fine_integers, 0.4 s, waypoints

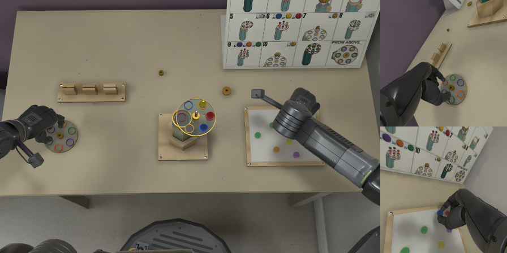R 578 -199 53, 0 -1 -100, 93 -38 0, 4, tips 15 33 124, 16 60 125, 7 45 64, -10 41 57, -21 41 51. L 353 421 51, 0 1 -100, -94 33 0, 17, tips 15 -24 124, 15 -70 125, 7 -43 74, -10 -41 66, -22 -39 59. Base. Camera 139 -16 1091, 30 7 -95, 25 -97 1
57821,-19860,5314,25997,17517,-44,449,1529,3287,12392,1557,5997,12517,668,4476,6366,-973,4121,5705,-2146,4117,5134,35259,42063,5132,-18171,25544,152,1739,1450,-2417,12425,1501,-7003,12502,661,-4310,7424,-1015,-4055,6603,-2158,-3871,5946,0,0,0

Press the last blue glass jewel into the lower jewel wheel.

56711,-17297,11347,25322,18524,-281,0,1670,4646,11962,1743,4718,12080,667,4556,6241,-1068,4269,5563,-2109,4101,5129,35236,42052,5155,-18167,25540,147,1729,1466,-2424,12426,1494,-6978,12497,656,-4322,7447,-1026,-4031,6585,-2123,-3880,5896,4,-1,1
